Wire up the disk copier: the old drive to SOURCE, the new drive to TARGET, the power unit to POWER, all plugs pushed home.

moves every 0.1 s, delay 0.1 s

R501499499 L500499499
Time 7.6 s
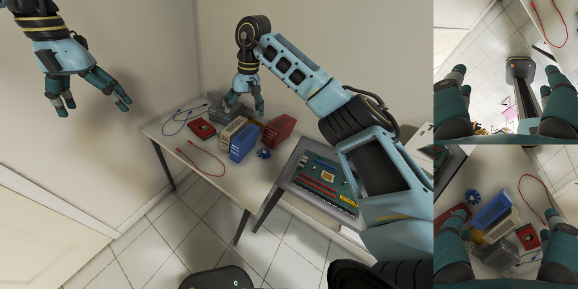C545 R520568362500600500401500484112t519434631i519566631m481566631r481434631e569545313 L425545332500600499599500517112t519566631i519434631m481434631r481566631e394524270 E490545

hold
hold
R500500498 L501500498
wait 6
R501497499 L500497499
R501492499e498493500 L500492499e501493502
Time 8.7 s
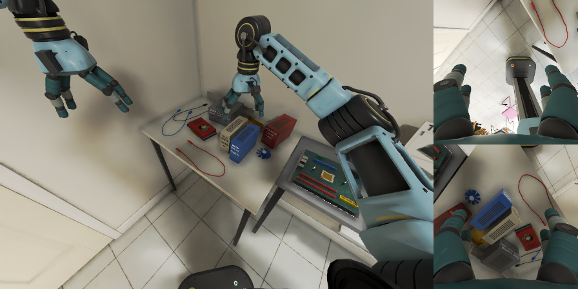C545 R520568362500600500401500484112t519434631i519566631m481566631r481434631e569545313 L425545332500600499599500517112t519566631i519434631m481434631r481566631e394524270 E490545

R500485499e498486500 L501485499e501486502
R500477499e498477500 L501477499e501477501
R500470498e498471500 L501470498e502472502
R501465498e497467500 L500464498e504468502
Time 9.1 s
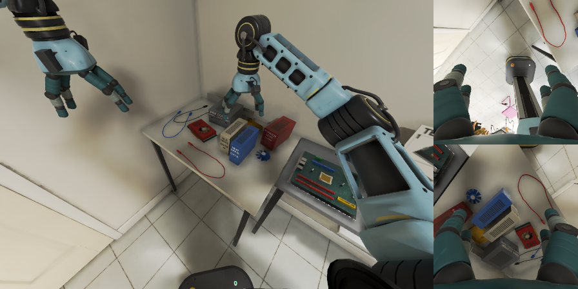C545 R520568362500600500401500484112t519434631i519566631m481566631r481434631e569545313 L425544332500600499599500517112t519566631i519434631m481434631r481566631e394523270 E490545

R501465498e497468500 L500465498e503469502
R501467499e497469500 L501468499e503470502
R500469499e497471500 L501470499e502471502
R500470499e498471500 L501470499e502471502
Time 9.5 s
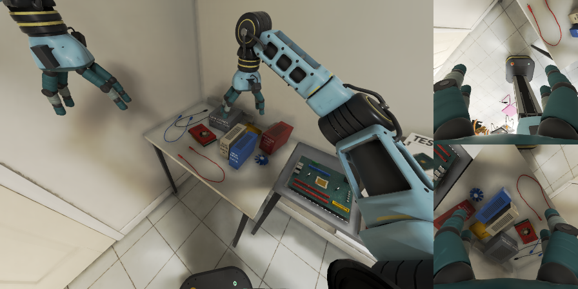C545 R520566362500600500401500484112t519434631i519566631m481566631r481434631e568544313 L425543332500600499599500517112t519566631i519434631m481434631r481566631e394523270 E490545

R500471499e498471500 L500470499e501471501
R501472499e499471500 L500471499e501471501
R501471499e499471500 L500471499e501471501
R501471498e499471500 L501471498e501472501
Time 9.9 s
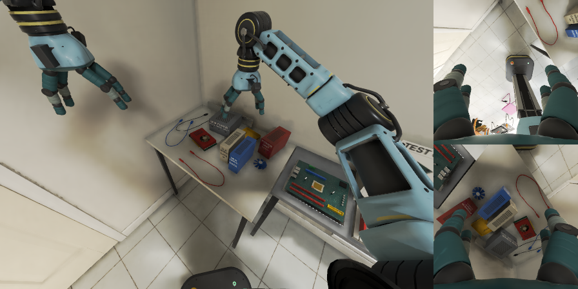C545 R520567362500600500401500484112t519434631i519566631m481566631r481434631e568544313 L425543332500600499599500517112t519566631i519434631m481434631r481566631e394523270 E490545

R500471498e498472500 L501471498e501472502
R500471498e498472500 L501472498e501472502
R500474499e499473500 L501474499e500473501
R501480499e500477500 L500480499e499477501
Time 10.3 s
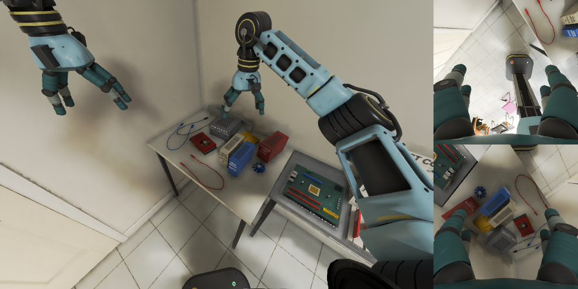C545 R520567362500600500401500484112t519434631i519566631m481566631r481434631e568544313 L425543332500600499599500517112t519566631i519434631m481434631r481566631e394523270 E490545

R501488499
hold
hold
hold
